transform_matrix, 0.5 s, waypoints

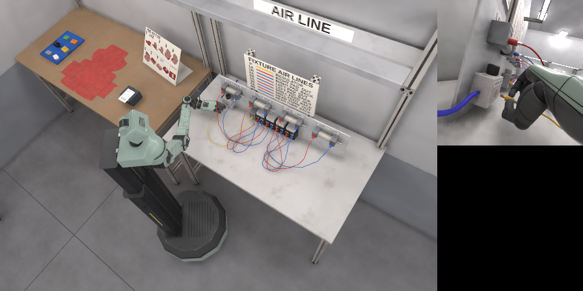R 397 568 49, 72 3 -70, 62 -49 62, 0, tips 24 41 128, 25 67 131, 8 54 75, -13 52 67. Base. Camera 609 -826 1925, -12 50 -86, 99 -2 -15
matrix: 0.325 0.618 0.716 0.397 0.872 -0.489 0.026 0.568 0.366 0.616 -0.698 0.049; gripper: 0.000; thumb: 0.024 0.041 0.128; index: 0.025 0.067 0.131; middle: 0.008 0.054 0.075; ring: -0.013 0.052 0.067
base: 0.000 0.000 0.000

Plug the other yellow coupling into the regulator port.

matrix: 0.324 0.617 0.717 0.401 0.872 -0.489 0.027 0.565 0.367 0.617 -0.696 0.049; thumb: 0.025 0.047 0.126; index: 0.025 0.061 0.128; middle: 0.008 0.054 0.076
base: 0.000 0.000 0.001
